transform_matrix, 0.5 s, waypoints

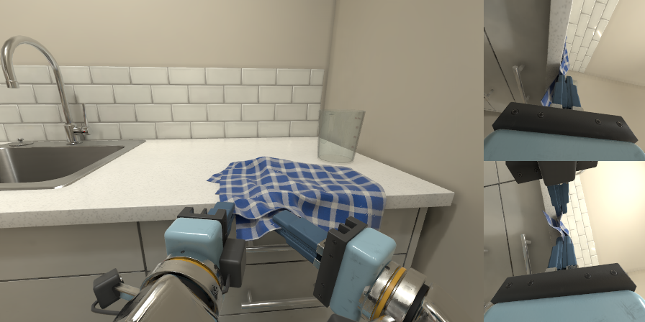R 64 349 916, -53 84 9, 4 -8 100, 2. L -23 373 924, 26 97 -1, -2 2 100, 2. Camera -21 94 1088, 9 95 -29, 100 -9 0
right matrix: -0.847 0.041 -0.530 0.064 -0.532 -0.077 0.843 0.349 -0.006 0.996 0.087 0.916; gripper: 0.002
left matrix: -0.965 -0.024 0.262 -0.023 0.261 0.018 0.965 0.373 -0.027 1.000 -0.011 0.924; gripper: 0.002

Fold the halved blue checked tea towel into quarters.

right matrix: -0.847 0.041 -0.531 0.064 -0.532 -0.076 0.843 0.349 -0.006 0.996 0.086 0.916; gripper: 0.000
left matrix: -0.925 0.025 0.380 -0.017 0.380 0.068 0.922 0.394 -0.002 0.997 -0.073 0.977; gripper: 0.000
